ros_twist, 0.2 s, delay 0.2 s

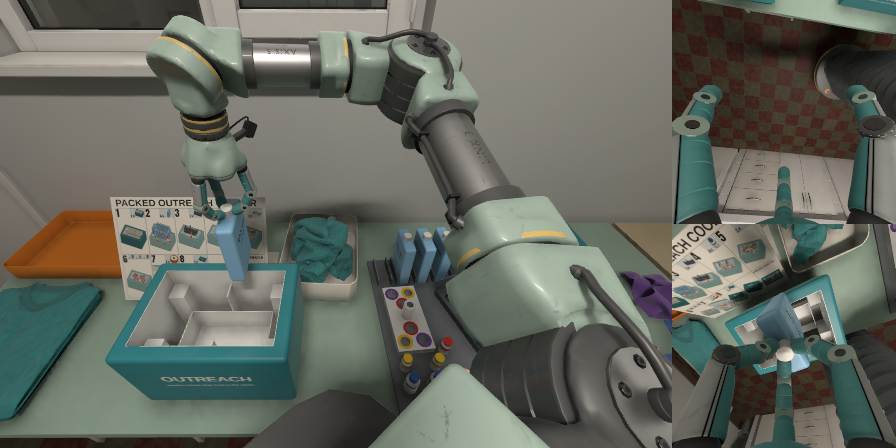R 533 -146 409, 12 4 -99, -99 5 -12, 15, tips 0 -15 145, 15 9 144, -12 7 145. L 413 466 541, 0 0 -100, 0 -100 0, 142, tips 0 82 147, 71 -41 147, -71 -41 147. Base. Head -38 41. Camera 93 -51 729, 59 -46 -66, -62 -79 0

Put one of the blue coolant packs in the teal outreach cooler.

right_twist: {linear: {x: 0.046, y: 0.234, z: 0.024}, angular: {x: -0.05, y: -0.05, z: -0.05}}
right_gripper: {position: 0.000}
right_thumb: {thumb_x: 0.000, thumb_y: 0.000, thumb_z: 0.000}
right_index: {index_x: 0.000, index_y: 0.000, index_z: 0.000}
right_middle: {middle_x: 0.000, middle_y: 0.000, middle_z: 0.000}
left_twist: {linear: {x: 0.000, y: 0.002, z: -0.001}, angular: {x: 0.00, y: 0.00, z: 0.00}}
left_gripper: {position: 0.142}
left_thumb: {thumb_x: 0.000, thumb_y: 0.000, thumb_z: 0.000}
left_index: {index_x: 0.000, index_y: 0.000, index_z: 0.000}
left_middle: {middle_x: 0.000, middle_y: 0.000, middle_z: 0.000}
cmd_vel: {linear: {x: 0.000, y: 0.000}, angular: {z: 0.00}}
head: {pan: 0.00, tilt: 0.00}
